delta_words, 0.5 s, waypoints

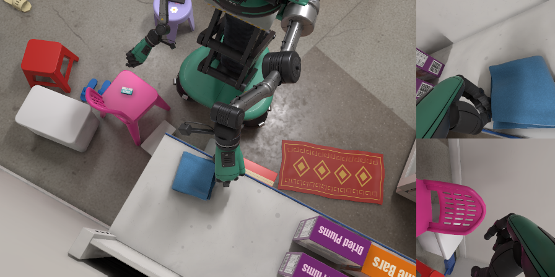R -333 1612 854, -77 61 17, -22 1 -98, 34, tips 15 13 125, 15 80 126, 7 43 74, -10 40 66, -21 39 60. L 54 1041 204, 0 100 4, -9 -4 99, 0, tips 15 -45 122, 24 -52 125, 6 -53 124, -10 -41 58, -21 -41 53. Camera 2189, 2 96 28, 100 -2 0

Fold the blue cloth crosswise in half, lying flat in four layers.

R right 0 open 1i500501500m500500500r500500500l500500500 L right 2 up 9 open 17t500514502i500488501m501490501r500500508l500501505
